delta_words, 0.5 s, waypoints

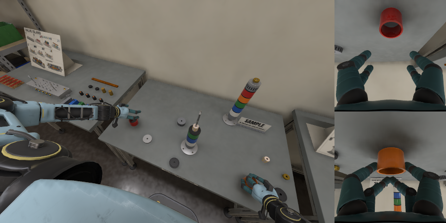R 401 667 124, 15 72 68, -98 0 22, 49, tips 19 -31 130, 19 35 131, -19 5 130, -19 -6 130. L -218 602 488, 34 72 61, -87 0 49, 80, tips 18 48 131, 19 -48 131, -19 -48 131, -19 48 131. Base. Camera 713, 0 78 63, 100 0 0

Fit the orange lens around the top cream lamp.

R left 18 up 66 away 23 ccw 3 close 15t500513498i500478495m500482490r500518490 L right 0 open 1t500500500i500500500m500501500r500500500 B500500500
